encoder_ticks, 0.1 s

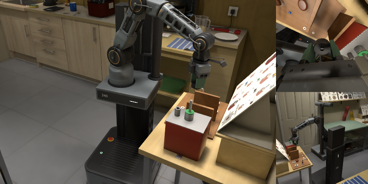R joints -73 19 97 0 64 -49, 192 434 229, 0 0 -100, 85 53 0, 45. Torso joints 464. Base. Camera 1191 515 748, -81 -29 -51, -35 94 1
1217,2264,3152,2050,2777,1490,45,464,0,0,2048

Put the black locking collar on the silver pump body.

1286,2287,3078,2049,2823,1098,35,464,0,0,2048
